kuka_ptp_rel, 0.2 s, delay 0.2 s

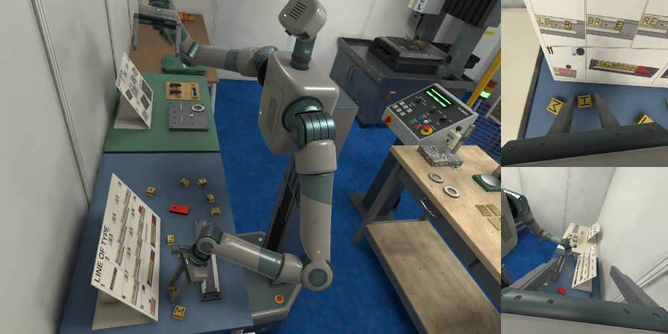R joints 64 48 -16 113 -61 88 -24, 506 -193 1470, 8 87 -48, 99 -3 11, 128. L joints -6 36 -11 119 -160 80 35, 490 378 875, 43 8 -90, 17 -99 0, 46. Torso joints 903. Camera 512 930 1910, -27 -72 -64, -96 24 14

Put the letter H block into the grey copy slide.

L: PTP_REL {A1 0.07, A2 0.25, A3 0.08, A4 0.60, A5 0.33, A6 0.53, A7 -0.02}
L: GRIP(18.0)
